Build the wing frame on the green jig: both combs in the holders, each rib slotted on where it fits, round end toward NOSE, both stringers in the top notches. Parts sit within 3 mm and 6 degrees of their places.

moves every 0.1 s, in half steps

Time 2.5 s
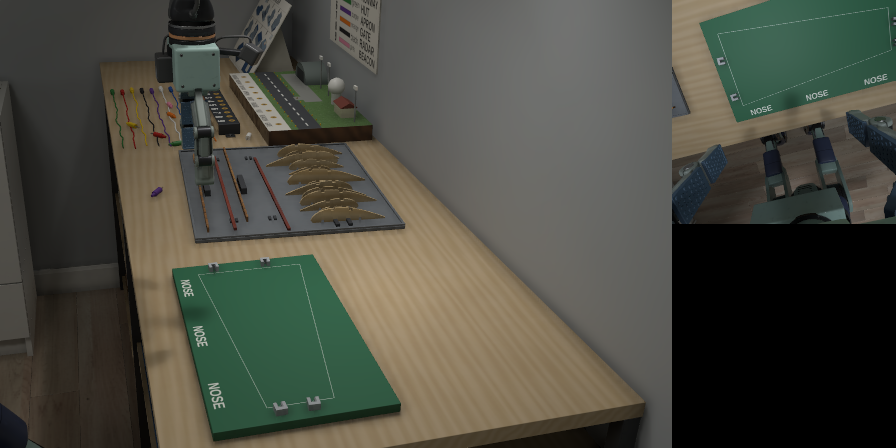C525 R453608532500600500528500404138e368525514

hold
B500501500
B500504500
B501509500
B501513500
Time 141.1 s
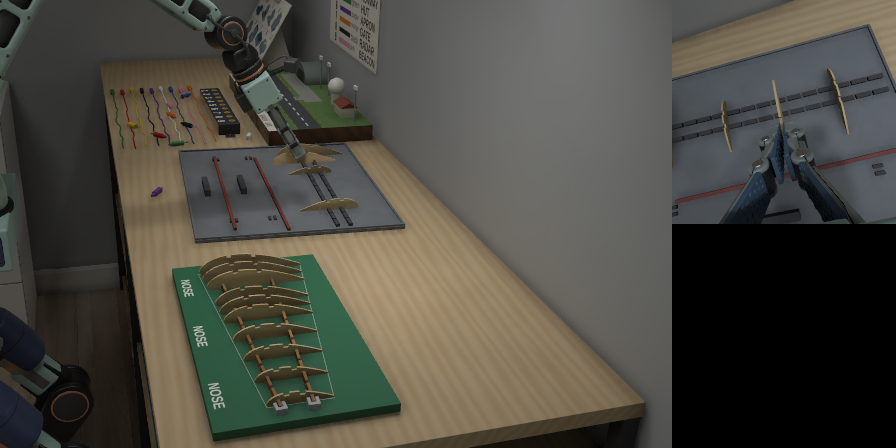C525 R484644653549586513524500403002e381540616

R495494392499498502500
R496494395
R495496392
R495496392
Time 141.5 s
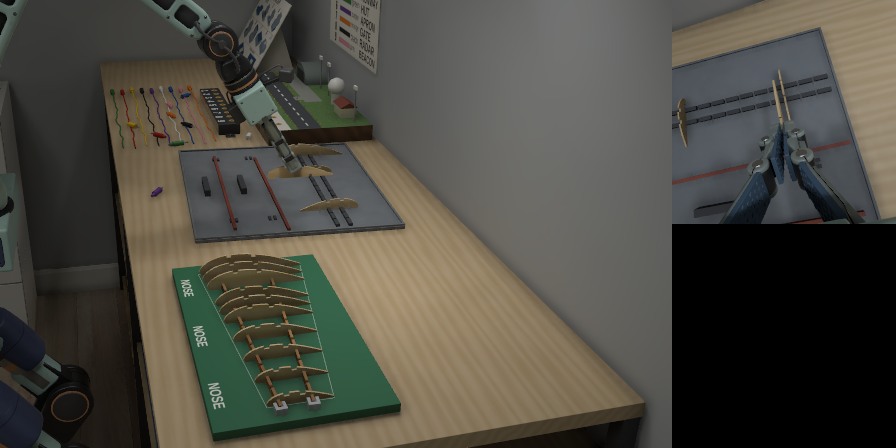C525 R482643630548587513525500403002e379534602

R495496390500500500500
R495498392
R495500392499498502500
R496500395
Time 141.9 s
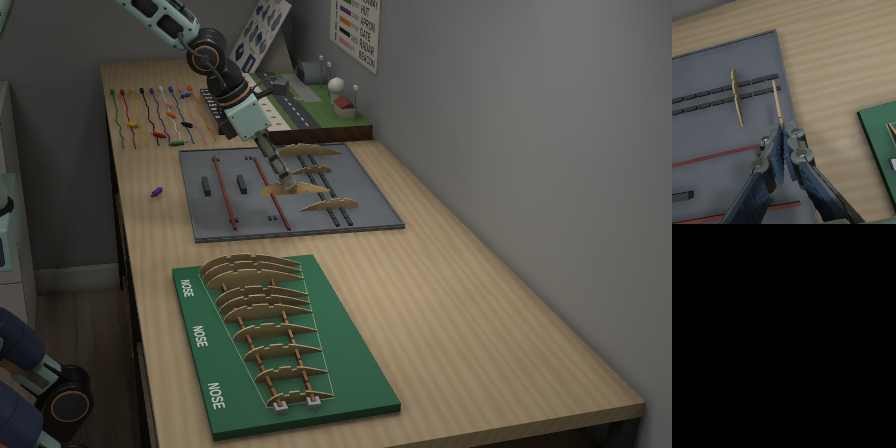C525 R481643607548587513526500404002e377531589

R497500391
R495500392
R495502392
R495502392500498500500
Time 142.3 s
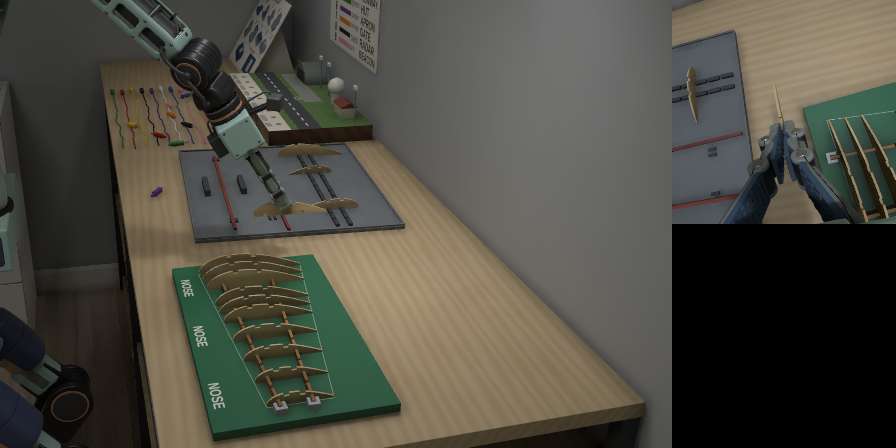C525 R480643583548587514527500404002e376530578

R495504392
R496504395
R496504395
R496506393
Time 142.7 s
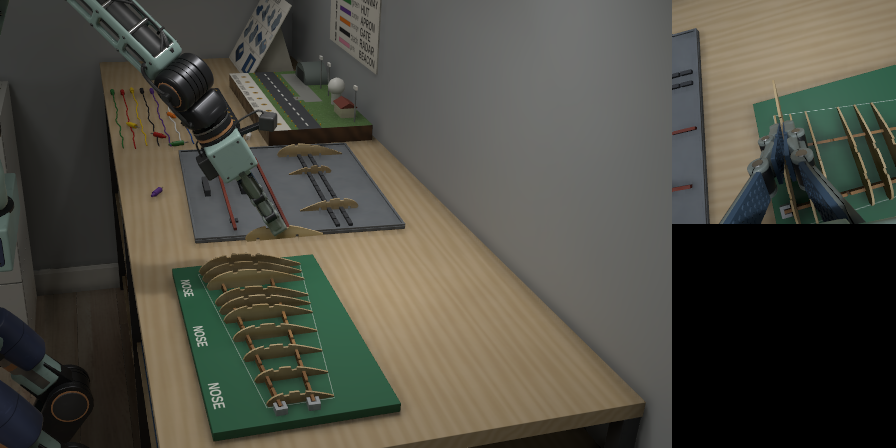C525 R479644560548587514527501404002e376531568

R496506393
R495506392
R495506392498498499500
R495510392
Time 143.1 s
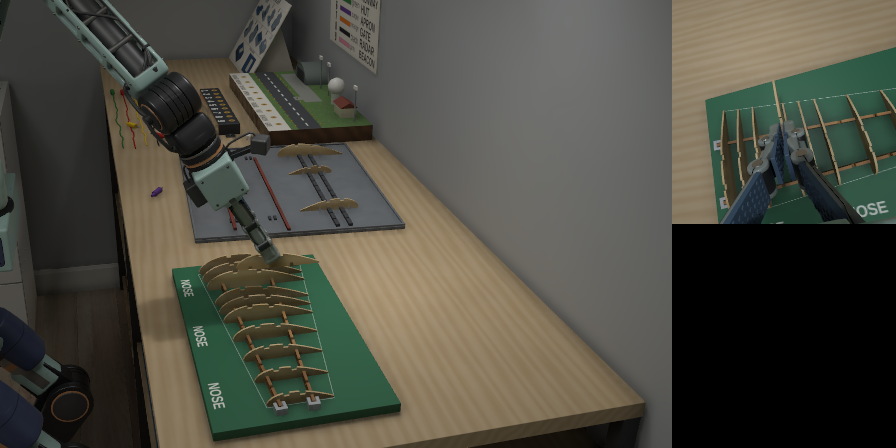C525 R477645536548587514529500404002e378535559

R495516401
R496522412
R498530433
R498536455
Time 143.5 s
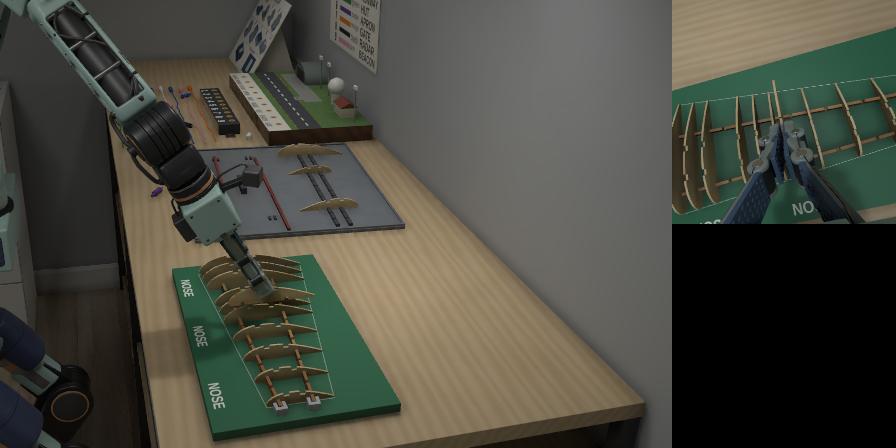C525 R476651519547587515529500404002e381540548

R500532480
R499526493
R500514500
hold
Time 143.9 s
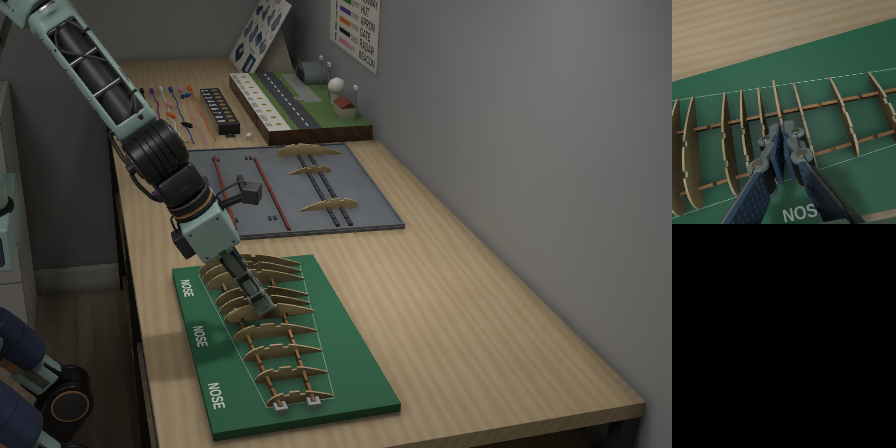C525 R476655517548587514528500404002e383542545

hold
hold
R500504500502500501500
R500508500
R501512498
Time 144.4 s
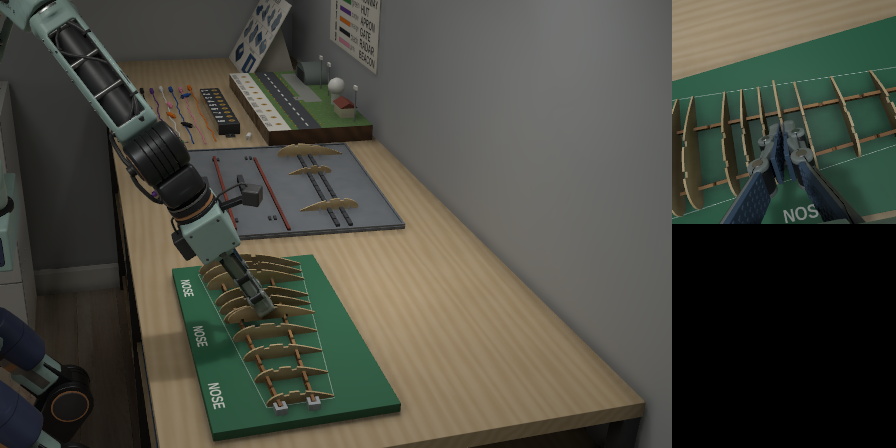C525 R476656517547587515528501404002e383543544

R500512500
R500512500
R500512500
R500510500
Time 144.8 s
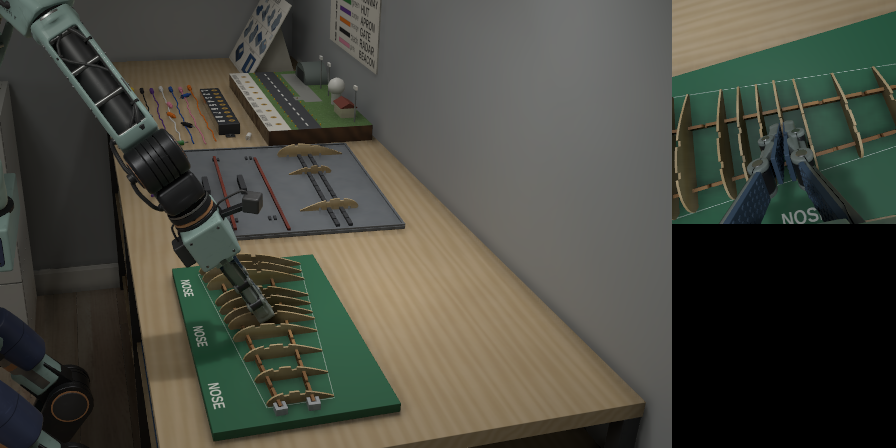C525 R476659517547587515528501404002e384544543

R500508500
hold
hold
R500502500499500502514
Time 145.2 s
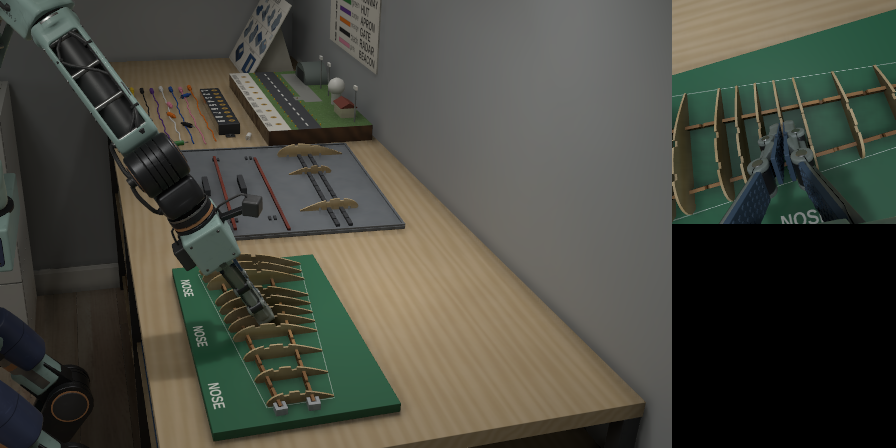C525 R477660517548587515528501404002e384544543

R500502500499500502505
R500500500
hold
R500496500
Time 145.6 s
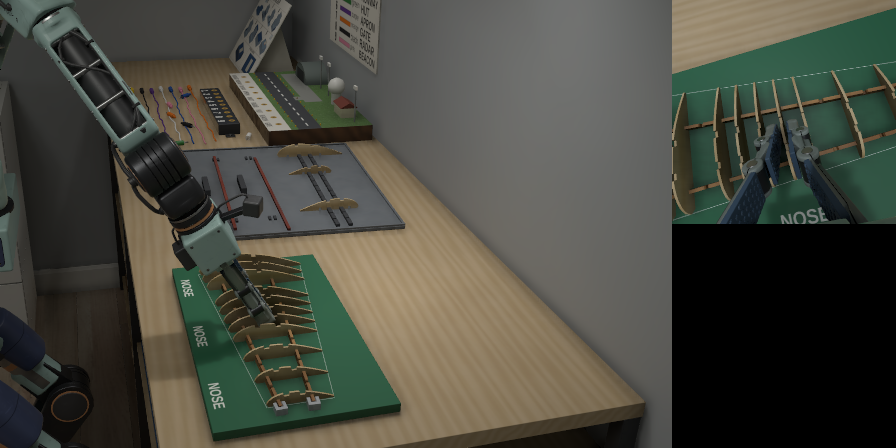C525 R476660517547587514528500404011e385544543

R500486500
R501472503
R500458515
R500450533
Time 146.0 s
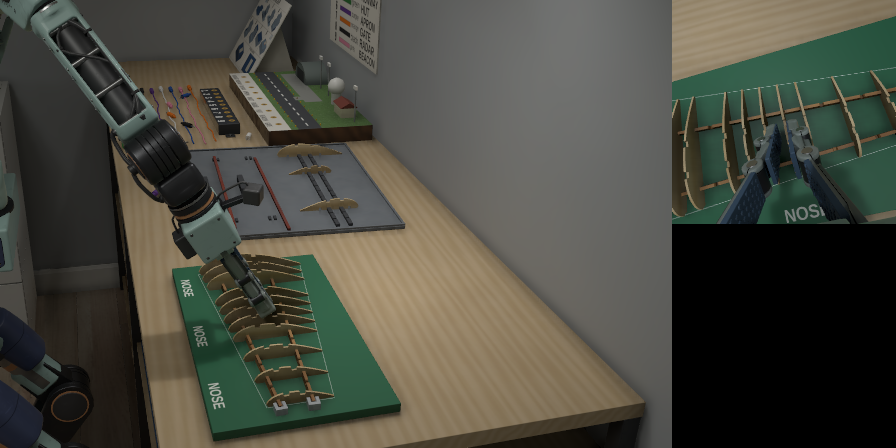C525 R477654519547587514528500404011e383542546

R502460563
R504476588
R503490603
R505494610
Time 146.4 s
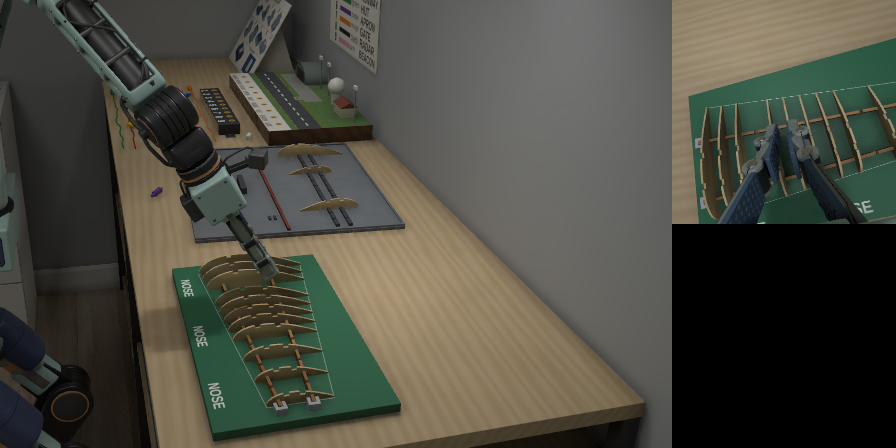C525 R477648536547587514528500404011e380536556

R505498610
R504500612500502500500
R504498607
R505498610
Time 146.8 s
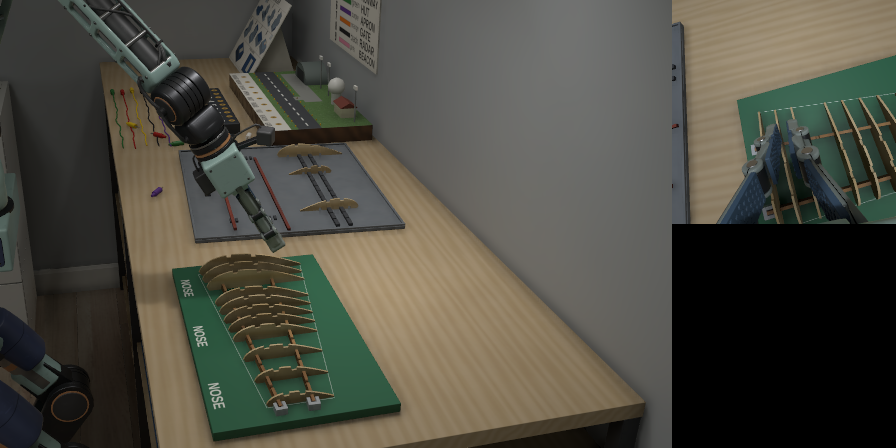C525 R478648560547587513527500404011e378532567

R505498608
R503500609
R504498607
R503498609
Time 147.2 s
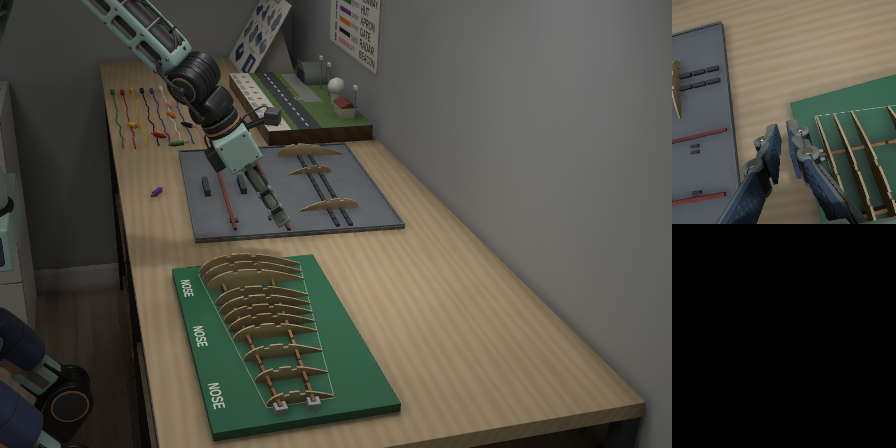C525 R479647584547587513527500404011e378531577

R503500609500502500500
R504500612
R505498610
R505498608
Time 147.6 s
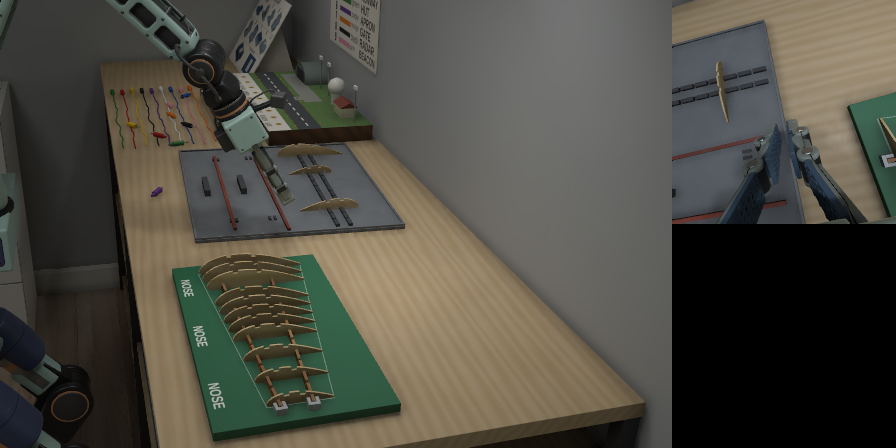C525 R480647605547587513526500403011e379532589

R505498608503502499500
R503500609
R503498609
R503498609
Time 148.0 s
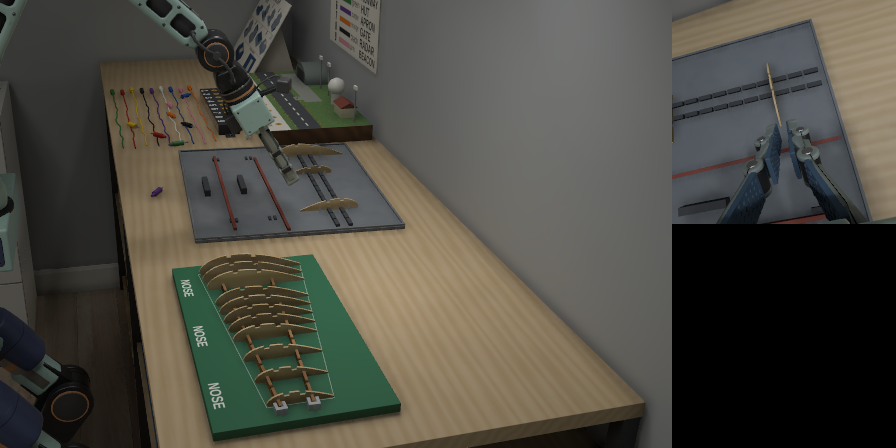C525 R481647631548587513525501403011e380534602

R505498608
R505500610
R505500608499502497500e496528575
R504498607e494532574
